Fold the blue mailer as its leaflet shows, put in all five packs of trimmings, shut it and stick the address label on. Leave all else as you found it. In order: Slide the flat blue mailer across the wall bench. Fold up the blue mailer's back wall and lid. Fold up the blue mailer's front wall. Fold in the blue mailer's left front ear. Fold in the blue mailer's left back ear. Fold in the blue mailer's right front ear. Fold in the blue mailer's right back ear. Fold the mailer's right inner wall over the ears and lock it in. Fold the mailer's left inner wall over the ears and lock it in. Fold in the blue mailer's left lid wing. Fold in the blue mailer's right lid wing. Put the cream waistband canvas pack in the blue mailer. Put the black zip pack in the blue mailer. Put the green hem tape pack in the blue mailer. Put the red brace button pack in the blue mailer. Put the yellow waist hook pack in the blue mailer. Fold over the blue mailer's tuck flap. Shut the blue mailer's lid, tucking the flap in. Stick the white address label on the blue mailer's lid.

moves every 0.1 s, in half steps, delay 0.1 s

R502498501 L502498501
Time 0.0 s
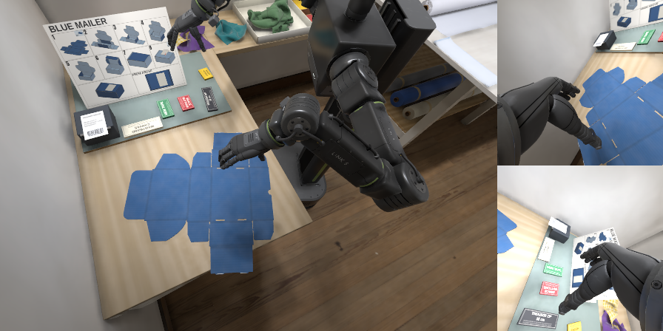C560 R464626425500600500400500496081t513490603i518589604m503589605r489590602l476588586e512585499 L509628326500600500600500503081t513510603i518411604m503410605r489410602l476412586e597616305

R503494503 L502492501
R503480503e499482498 L503480503e498480501
R503464503e499466498 L501464504e498464501
R503454503e499454498 L501454504e500452500
R503460503e498460499 L503458503e500456500
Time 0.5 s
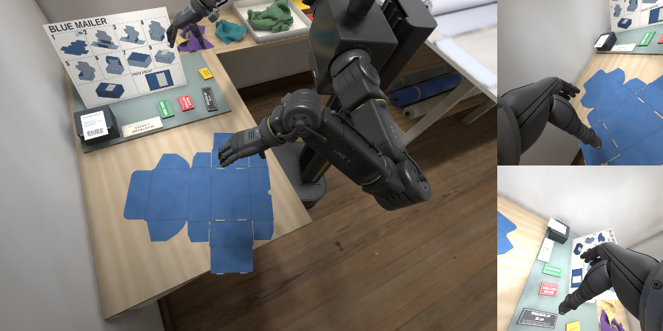C560 R464622425500600500400500496081t513490603i518589604m503589605r489590602l476588586e512582499 L509625326500600500600500503081t513510603i518411604m503410605r489410602l476412586e597614305

R501474502 L502472501
R501488502
hold
hold
hold
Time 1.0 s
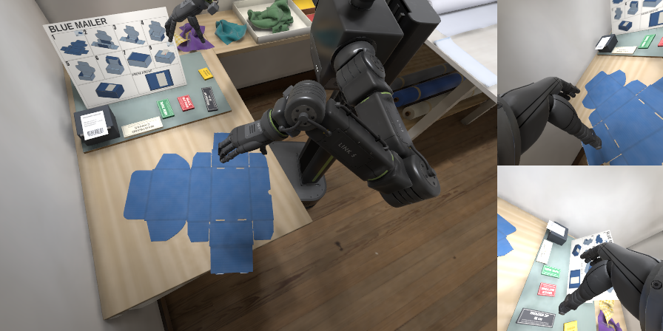C560 R463618425500600500400500496081t513490603i518589604m503589605r489590602l476588586e512577499 L509621326500600500600500503081t513510603i518411604m503410605r489410602l476412586e597608305

hold
B499502503
B494508514
B486516530
B478525545
B472531557
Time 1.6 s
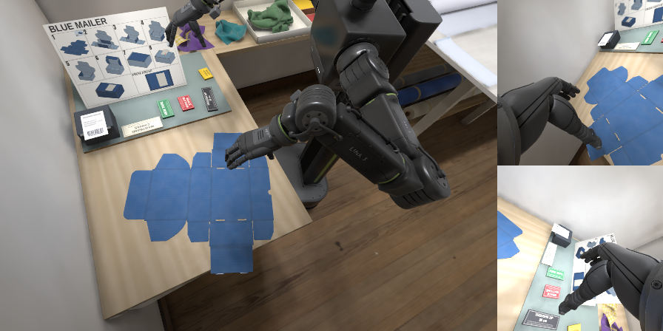C560 R466619417501600500400501492081t513490603i518589604m503589605r489590602l476588586e512577491 L516620320501600500600499508081t513510603i518411604m503410605r489410602l476412586e606608301

B469535564
B467536567
B468535565
B471532560
B477527550
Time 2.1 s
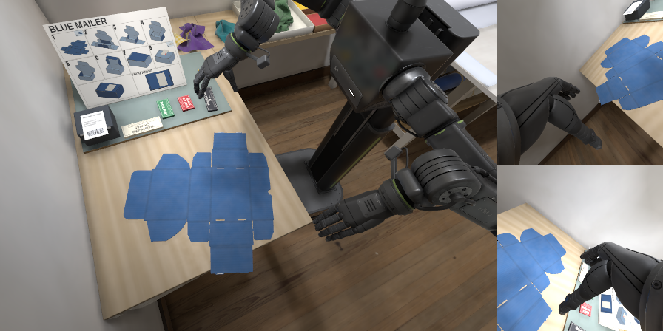C560 R494618367500600501405500469081t513490603i518589604m503589605r489590602l476588586e520577452 L566621284500600501595500531081t513510603i518411604m503410605r489410602l476412586e656608289

B483519535
B491510519
hold
hold
hold
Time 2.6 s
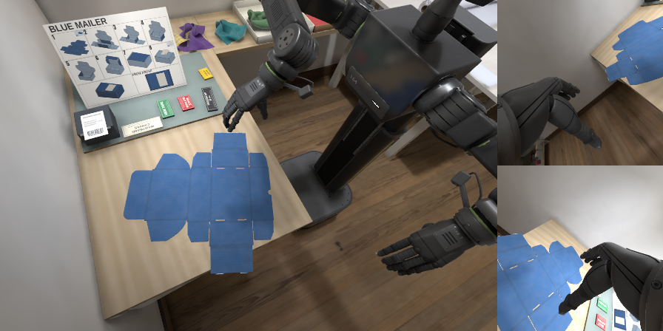C560 R511618347500600500409500458081t513490603i518589604m503589605r489590602l476588586e526577434 L591620273500600500591500542081t513510603i518411604m503410605r489410602l476412586e679608287

hold
hold
hold
hold
hold
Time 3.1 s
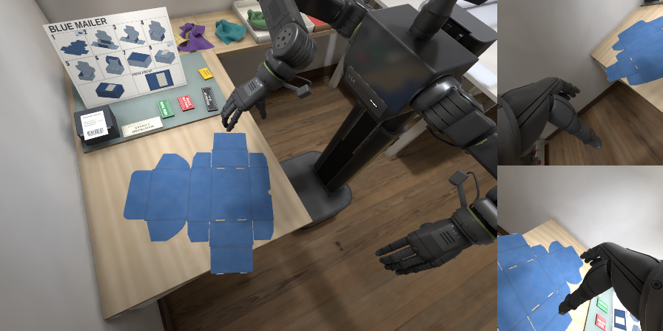C560 R510618347500600500409500458081t513490603i518589604m503589605r489590602l476588586e526577434 L591620273500600500591500542081t513510603i518411604m503410605r489410602l476412586e680608288

hold
hold
hold
hold
hold
